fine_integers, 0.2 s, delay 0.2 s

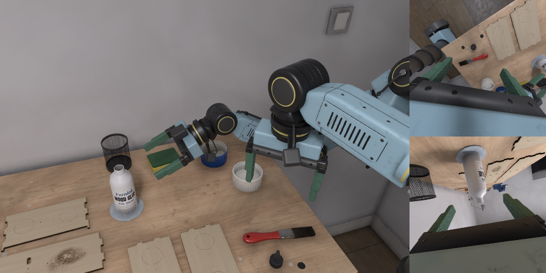R 649 -384 148, 92 6 -39, -6 100 0, 110. L 452 -92 273, 0 0 -100, 74 -67 0, 110. Camera 731 309 727, -25 -77 -59, -95 31 0
64914,-38446,14773,-626,19760,370,10956,45188,-9205,27258,28705,12722,13,11000

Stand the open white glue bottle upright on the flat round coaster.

63839,-38519,16400,-659,19791,410,10956,45208,-9186,27264,28703,12723,22,11000
